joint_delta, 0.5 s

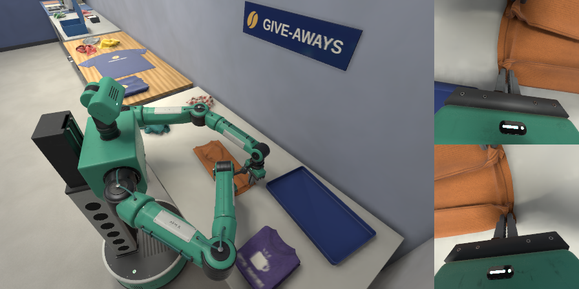R joints 86 50 -92 122 -102 83 -120, 509 -194 17, 14 3 -99, 22 -97 0, 5. L joints 92 -11 -102 48 107 -84 -109, 643 -158 17, -13 -3 -99, -23 97 0, 6. Torso joints 507. Base. Camera 270 -779 950, 21 70 -69, 96 -29 0

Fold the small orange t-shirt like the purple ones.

R531476519508533541525498 L523537524555504489519498 B500500500
